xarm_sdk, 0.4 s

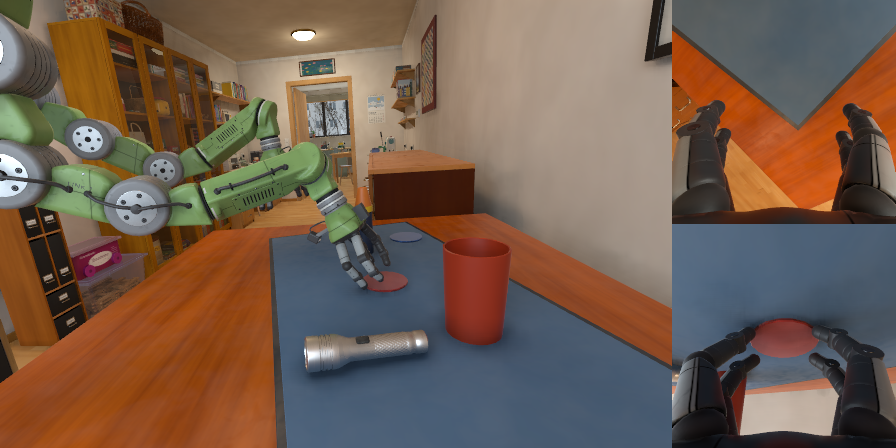R 573 -456 27, 27 -42 -87, 85 53 1, 62, tips 18 -39 146, 18 39 147, -18 38 146, -18 -38 146. L 622 -38 131, 11 -12 -99, -98 -18 -8, 126, tips 18 74 147, 18 -74 147, -18 -74 147, -18 74 147. Camera 128 -907 293, 60 76 -25, 77 -63 -7
right.set_servo_cartesian([572.9, -455.7, 27.0, 179.6, 29.7, 122.0])
right.set_gripper_position(420)
right.move_thumb(18.4, -39.0, 146.5)
right.move_index(18.4, 39.2, 146.6)
right.move_middle(-18.4, 38.2, 146.1)
right.move_ring(-18.4, -38.2, 146.1)
left.set_servo_cartesian([621.5, -37.9, 131.0, -175.2, -7.7, -80.1])
left.set_gripper_position(850)
left.move_thumb(18.4, 74.0, 146.6)
left.move_index(18.4, -74.1, 146.5)
left.move_middle(-18.4, -74.1, 146.5)
left.move_ring(-18.4, 74.1, 146.5)

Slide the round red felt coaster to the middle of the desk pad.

right.set_servo_cartesian([576.3, -465.3, 25.8, 179.8, 30.1, 122.1])
right.set_gripper_position(413)
right.move_thumb(18.4, -38.9, 146.5)
right.move_index(18.4, 37.7, 147.4)
right.move_middle(-18.4, 38.6, 146.1)
right.move_ring(-18.4, -38.5, 146.1)
left.set_servo_cartesian([621.7, -38.0, 131.0, -175.1, -7.7, -80.1])
